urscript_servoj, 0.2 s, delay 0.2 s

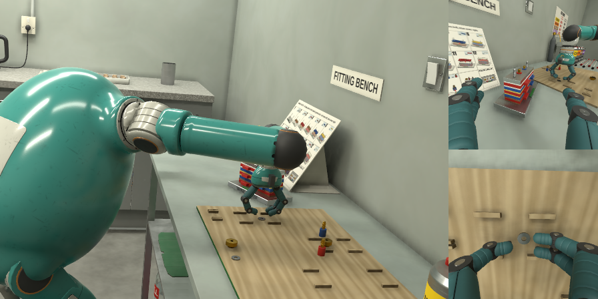R joints 77 86 -53 115 87 -83 80, 458 -318 24, 0 0 -100, 86 -51 0, 29, tips 0 -24 129, 12 22 131, -12 23 131. L joints 92 59 -77 80 9 39 157, 621 19 129, 18 -98 -9, -98 -18 0, 126, tips 0 75 145, 12 -74 147, -12 -74 147. Torso joints 366. Base. Camera -782 -1230 583, 73 64 -24, 67 -73 11
servoj([1.3391, 1.5052, -0.9178, 2.0128, 1.5269, -1.4536, 1.3896]) # right
rq_move(196) # right
set_thumb([0.000, -0.024, 0.129]) # right
set_index([0.012, 0.022, 0.131]) # right
set_middle([-0.012, 0.023, 0.131]) # right
servoj([1.6117, 1.0361, -1.3484, 1.3993, 0.1561, 0.6739, 2.7451]) # left
rq_move(0) # left
set_thumb([0.000, 0.075, 0.145]) # left
set_index([0.012, -0.074, 0.147]) # left
set_middle([-0.012, -0.074, 0.147]) # left
set_torso([0.366])
set_base([0.000, 0.000, 0.0000])

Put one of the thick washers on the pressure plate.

servoj([1.3273, 1.4963, -0.9246, 2.0055, 1.5112, -1.4408, 1.3870]) # right
set_middle([-0.012, 0.022, 0.131]) # right
set_base([0.000, 0.000, 0.0003])
